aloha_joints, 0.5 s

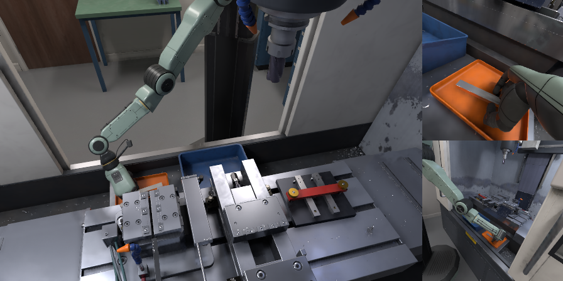R joints 24 43 27 42 -76 -78, 661 -94 744, -21 20 -96, 68 73 0, 14, tips 22 33 129, 23 80 130, 8 52 90, -13 48 80. Torso joints 669. Base. Camera 1119 414 1730, -64 -26 -73, -39 92 2
[0.410, 0.743, 0.475, 0.733, -1.324, -1.355, 0.12, 0.022, 0.033, 0.129, 0.023, 0.080, 0.130, 0.008, 0.052, 0.090, -0.013, 0.048, 0.080, 0.669, 0.000, 0.000, 0.000]

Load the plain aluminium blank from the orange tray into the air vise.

[0.410, 0.740, 0.481, 0.732, -1.323, -1.352, 0.06, 0.022, 0.038, 0.129, 0.023, 0.074, 0.130, 0.008, 0.052, 0.090, -0.013, 0.048, 0.080, 0.669, 0.000, 0.000, 0.000]
